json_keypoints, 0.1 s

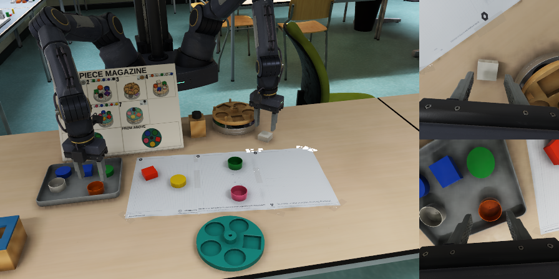R 619 -291 66, 0 0 -100, 42 91 0, 59. L 478 310 58, 0 0 -100, -74 -67 0, 53. Base. Camera 1547 -141 722, -83 19 -53, 24 97 -3
{"right": {"points": [619.2, -291.2, 185.9, 601.9, -326.7, 65.9, 635.5, -254.8, 66.0]}, "left": {"points": [478.1, 310.0, 178.2, 450.5, 285.3, 58.3, 505.2, 334.4, 58.1]}, "base": [0.0, 0.0, 0.000]}

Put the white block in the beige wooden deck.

{"right": {"points": [619.2, -291.2, 185.8, 602.0, -326.8, 65.7, 635.6, -254.8, 65.8]}, "left": {"points": [478.9, 310.0, 174.5, 451.6, 285.5, 54.6, 505.8, 334.3, 54.5]}}
